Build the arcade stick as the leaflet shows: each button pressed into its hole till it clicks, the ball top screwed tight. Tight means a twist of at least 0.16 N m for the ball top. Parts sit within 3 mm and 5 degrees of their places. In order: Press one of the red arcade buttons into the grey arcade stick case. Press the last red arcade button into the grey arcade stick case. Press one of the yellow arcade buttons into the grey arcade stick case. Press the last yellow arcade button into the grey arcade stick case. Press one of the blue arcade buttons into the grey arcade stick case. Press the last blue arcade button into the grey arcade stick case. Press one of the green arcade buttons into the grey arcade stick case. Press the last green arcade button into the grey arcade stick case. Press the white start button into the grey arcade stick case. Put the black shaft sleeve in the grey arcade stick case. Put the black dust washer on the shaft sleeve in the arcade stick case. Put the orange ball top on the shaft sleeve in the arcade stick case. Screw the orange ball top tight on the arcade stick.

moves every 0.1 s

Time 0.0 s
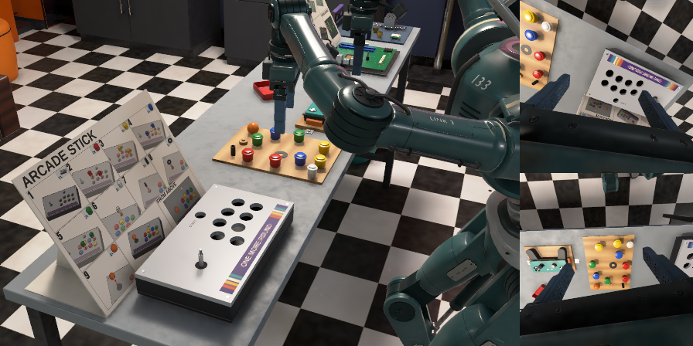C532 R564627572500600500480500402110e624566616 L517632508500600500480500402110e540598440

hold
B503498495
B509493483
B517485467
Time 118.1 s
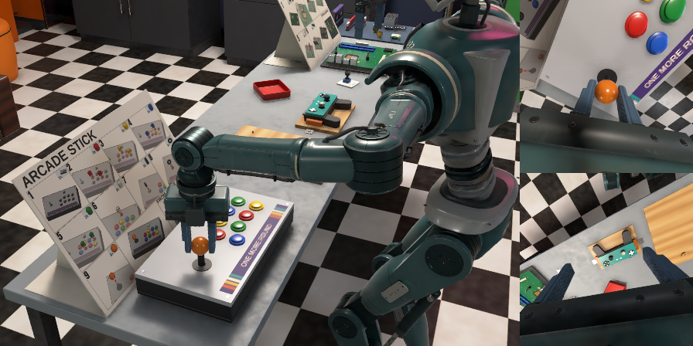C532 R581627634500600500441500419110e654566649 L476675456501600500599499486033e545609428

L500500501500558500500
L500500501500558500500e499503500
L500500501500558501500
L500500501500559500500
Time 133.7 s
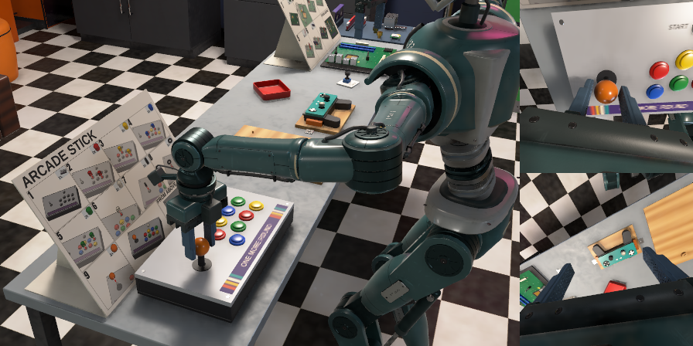C532 R581627634500600500441500419110e654566649 L476675456500600500555499583041e545609428

L500500500500445500500
L500500500500445500500
L500500500500445500500e499503500
L500500500500445500500
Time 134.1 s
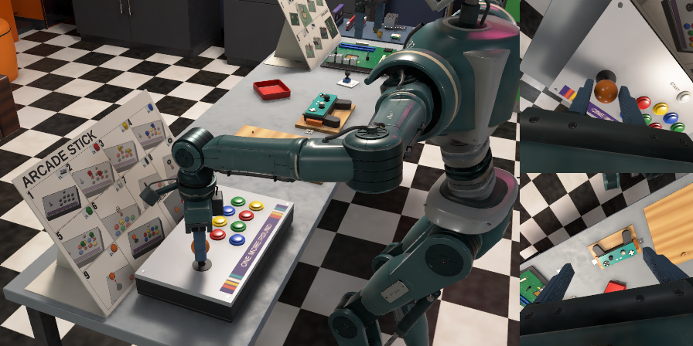C532 R581627634500600500441500419110e654566649 L476675456500600501489499599041e545609428

L500500500500446500500
L500500500500446500500
L500500500500445500500
L500500500500445500500e500501500
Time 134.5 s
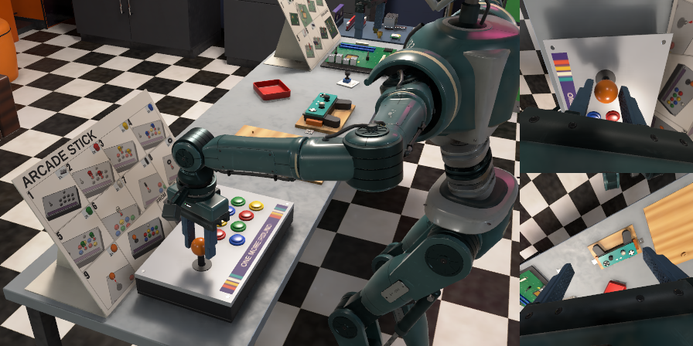C532 R581627634500600500441500419110e654566649 L476675456500600500416499554041e545608428

L500500500500445500500
L500500501500445500500
L500500500500445500500
L500500500500447500500
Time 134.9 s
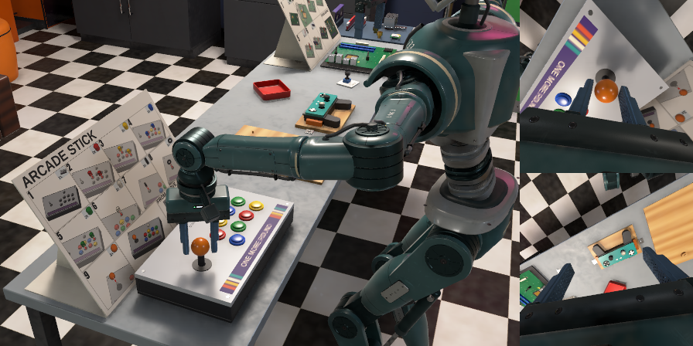C532 R581627634500600500441500419110e654566649 L476675456499600500402499478041e545608428

L500500500500455499500e499502500
L500500500500469500460
L500500500500493500500
L500500500500517500500
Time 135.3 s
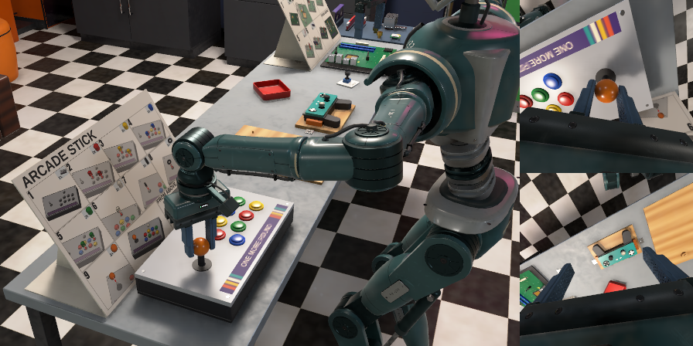C532 R581627634500600500441500419110e654566649 L476675456499600500415499447034e545608428

L500500500500538500500
L500500500500549500500
L500500500500554500500e499504500
L500500500500555500500
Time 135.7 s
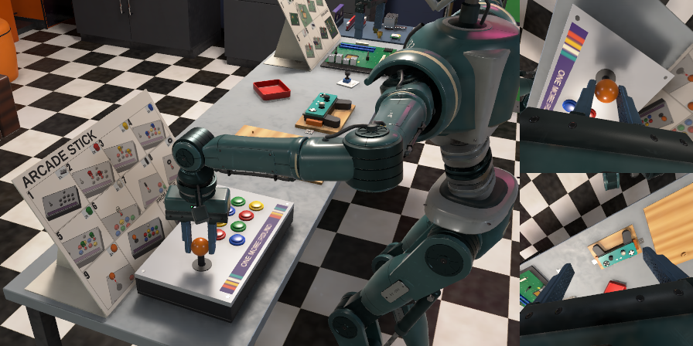C532 R581627634500600500441500419110e654566649 L476675456500600500402499518033e545608428

L499500500500555500500
L499500500500555500500
L499500500500555500500
L499500500500555500500
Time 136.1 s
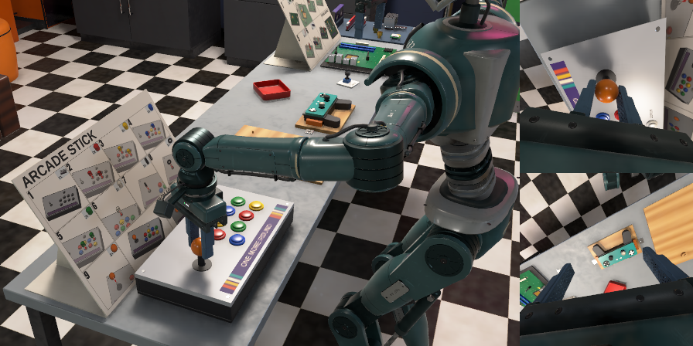C532 R581627634500600500441500419110e654566649 L476675456500600501443499583033e545608428

L499500500500555500500e499504500
L499501501500556500500
L499500501500556500500
L499500501500555500500
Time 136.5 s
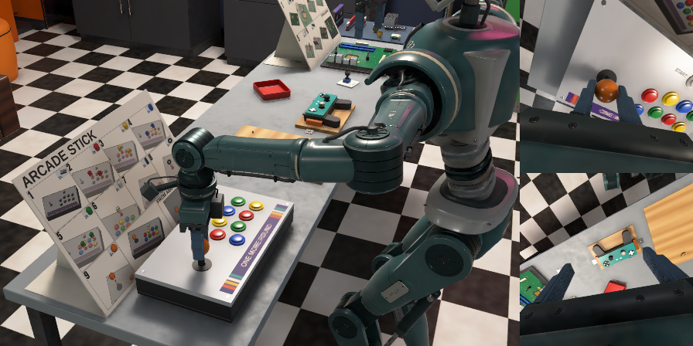C532 R581627634500600500441500419110e654566649 L476675456501600500520499598033e545609428

L499500501500555501500
L499500501500555501500e499503500
L499500501500556500500
L499500502500555500500
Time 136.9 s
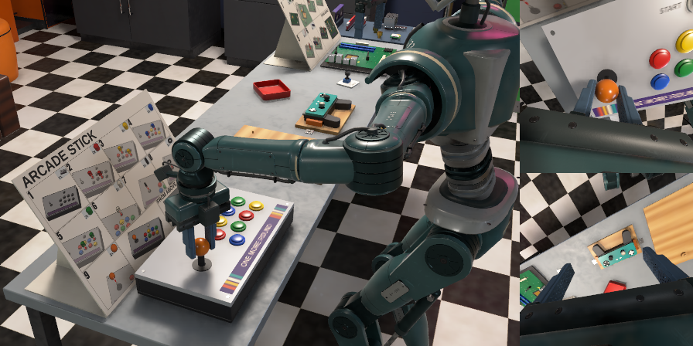C532 R581627634500600500441500419110e654566649 L476675456501600500584499555033e545609428

L499500502500555500500
L500500502500555500500
L500500502501556500500e502502499
L500500502501555500500
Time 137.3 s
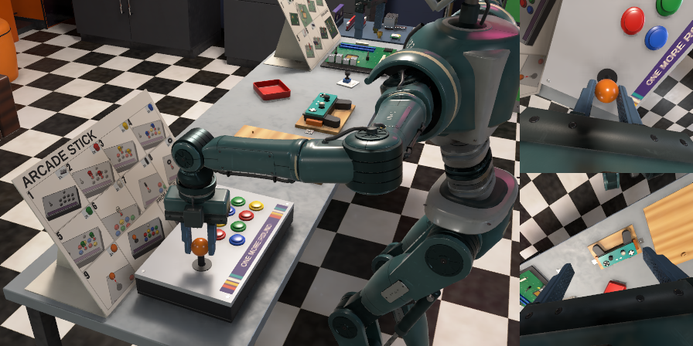C532 R581627634500600500441500419110e654566649 L476675456500600500598499479033e545609428

L500500502500556500500
L500500502500556500500
L501500501501555500500e502502499
L501500501501555500500
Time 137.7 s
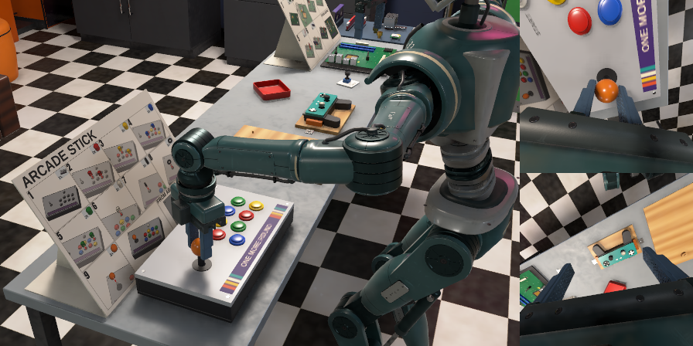C532 R581627634500600500441500419110e654566649 L476676455500600500553500415033e545609428

L501500501500555500500
L501500501500553500500
L501500500500545500500
L501500500500534500500e501504499
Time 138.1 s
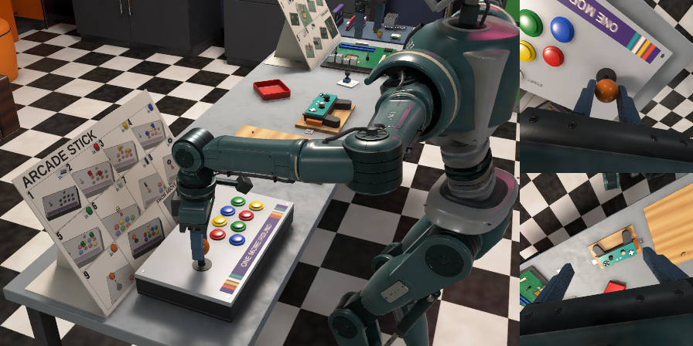C532 R581627634500600500441500419110e654566649 L476676455499600500492500400033e545609428

L501500500500518500500
hold
L501500500500501499500
hold
